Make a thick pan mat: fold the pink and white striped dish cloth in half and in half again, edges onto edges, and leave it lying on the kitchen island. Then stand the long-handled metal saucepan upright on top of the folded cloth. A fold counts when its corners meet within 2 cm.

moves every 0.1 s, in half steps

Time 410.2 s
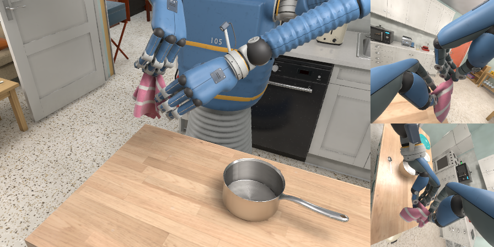C534 R476597475452588502530519407000t528570697i537594699m507585700r478584694e432505587 L485621466429564530547511587015t527446698i537406700m507406700r478405694e647537489

L496498500t500495500i500506500m500506500r500506500
L494498503t500495500i500507500m500506500r500506500
L494498503t500495500i500507500m500506500r500506500
L496498502t499495499i500507499m500506499r500506500
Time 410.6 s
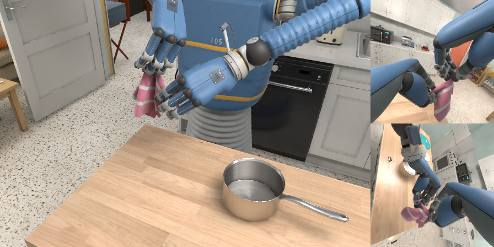C534 R476597475452588502530519407000t528570697i537594699m507585700r478584694e432505587 L485621466429564530547511587000t527440698i537414700m507414700r478413694e646537489

Lt499495499i500507499m500506499r500506500
Lt500495500m500505500r500505499
hold
Lt501492498i500507498m500502499
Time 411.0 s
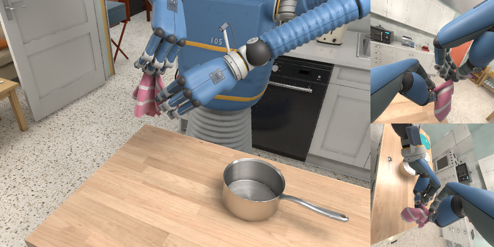C534 R476597475452588502530519407000t528570697i537594699m507585700r478584694e432505587 L485621465429564530547511587000t526439699i537416701m507418700r478419693e646538488

Lt502480493i499515495m500506497r500501500
Lt503468488i498521492m501509495
Lt504465486i498523491m501509495
hold
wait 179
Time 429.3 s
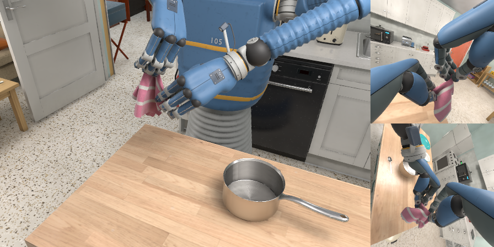C534 R476597475452588502530519407000t528570697i537594699m507585700r478584694e432505587 L485621465429564530547511587000t526438698i536416701m507420699r478419693e646538488

R499506506499500494500 L507500507497498492500
R497518508499500488500 L515506512494496485500
R495534511500500480500 L524512520491496473500
R491546513499502476500e445548496 L531516525488494465500
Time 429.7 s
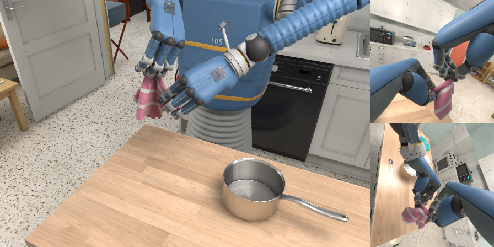C534 R476601475457590502532517407000t528570697i537594699m507585700r478584694e429506588 L487623467434570527547509588000t526438698i536416701m507420699r478419693e643531491

R491552513499502472500e437556497 L535516527486494459500
R491558513499502472500e436560499 L537516526485494455500
R493560513499500472500e436562501 L535516527485494455500
R493560513499500472500 L531516529485492453500
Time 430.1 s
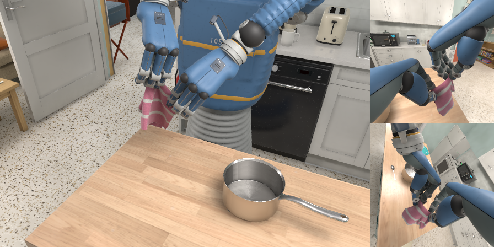C534 R475611477471596502533512406000t528570697i537594699m507585700r478584694e419514589 L494627470449584520545506589000t526438698i536416701m507420699r478419693e629508503

R495562513499500472500 L525514530485492453500e322370629
R493562511499500472500 L521514530485492453500e313388638
R493562513499500472500 L515512531485494455500e312410642
R493562513499502472500 L511514531485494457500e305430651
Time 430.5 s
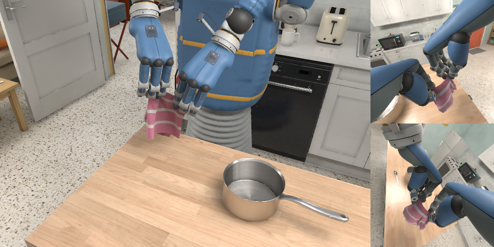C534 R475621478486599502535507407000t528570697i537594699m507585700r478584694e410522591 L498631474469594512542502591000t526438698i536416701m507420699r478419693e605489522

R493560511497502474500 L505514528486494461500e305452653
R495558511498502476500 L503516528486494465500e309474655
R497554510498500480500 L501516524489496467500e311494656
R497550508500500482500 L498514522491496471500e321512653
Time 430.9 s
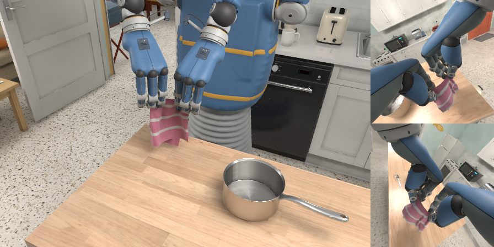C534 R475629479497600502535503406000t528570697i537594699m507585700r478584694e402532593 L499633477484599506540501592000t526438698i536416701m507420699r478419693e579482545

R499540506498500484500 L500512518491496475500e336526646
R500528504 L499508514492498483500e375530610
R502514504 Le420526565
hold
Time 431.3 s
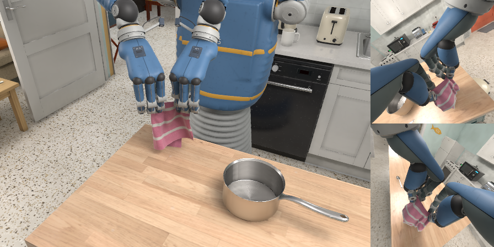C534 R475635480505600501535500406000t528570697i537594699m507585700r478584694e398537594 L499635479495600502539500592000t526438698i536416701m507420699r478419693e560485564

hold
hold
hold
hold
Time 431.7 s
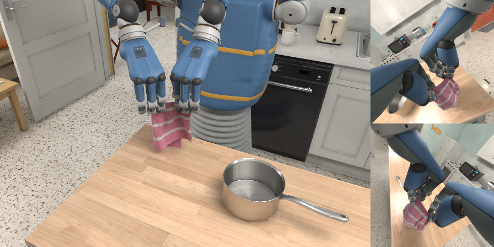C534 R475635480505600501535499406000t528570697i537594699m507585700r478584694e398537594 L500635479496600501539500592000t526438698i536416701m507420699r478419693e559485565

hold
R504496502 L504496502
hold
hold
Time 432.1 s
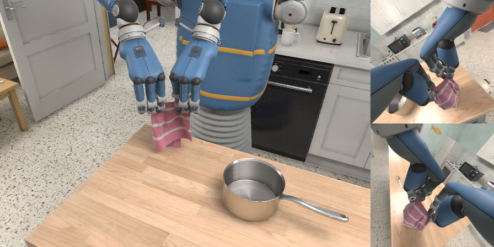C534 R475635480505600501535499406000t528570697i537594699m507585700r478584694e398537594 L500635479496600501539500592000t526438698i536416701m507420699r478419693e559485566

hold
hold
L504498502
hold
hold
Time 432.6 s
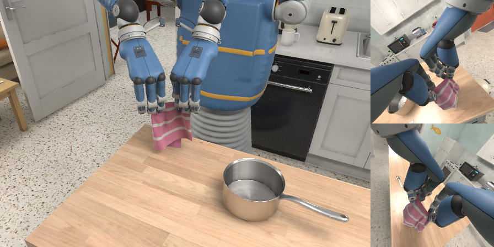C534 R475635480505600501535499406000t528570697i537594699m507585700r478584694e398537594 L500635479496600501539500592000t526438698i536416701m507420699r478419693e559485565

hold
hold
hold
hold
hold
hold
hold
hold
hold
hold
hold
hold
hold
hold
hold
hold
hold
hold
hold
hold
hold
hold
hold
hold
hold
hold
hold
hold
hold
hold
hold
hold
hold
hold
hold
hold
hold
hold
hold
hold
hold
hold
hold
hold
hold
hold
hold
hold
hold
hold
hold
hold
hold
hold
hold
hold
hold
hold
hold
hold
hold
hold
hold
hold
hold
hold
hold
hold
hold
Lm501509496
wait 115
R504492502t502526489i500486495m501491496r500502500 L504492502
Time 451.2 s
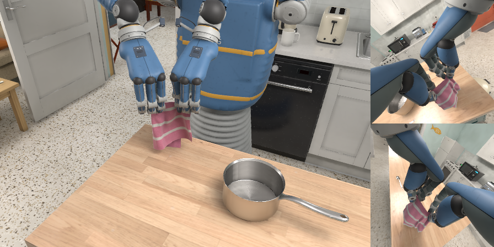C534 R475635480505600501535499406000t528570697i537594699m507585700r478584694e398537594 L500635479496600501539500592000t526438698i536416701m507420699r478419693e559485565

R504486502t500503497i500502499m500508500r499513501 L504484502
R502476504t499466502i500522501m500525501r500529502 L504470500
R495468507t499455502i499532501m500543501r500544500 L504454500
R475454515501504494500t500460502m500531499 L508432497500506498500e484498558
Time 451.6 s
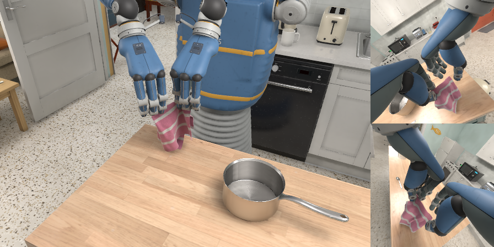C534 R475633480505600501535499406044t527543699i537614700m507611701r478615696e398536595 L500632479496600501539500592000t526438698i536416701m507420699r478419693e558484570

R454440523503506488500t499473499i500519500m500518499 L512412495498514496500
R431430533502508480500t499487499m500509499r500505499e445536570 L517400490497522494500
R417430537503508476500m500506500r500502499e436548581 L519400488497528492500e553472505
R409440534503510470500i500501500e434564583 L521406486493542491500e583464467
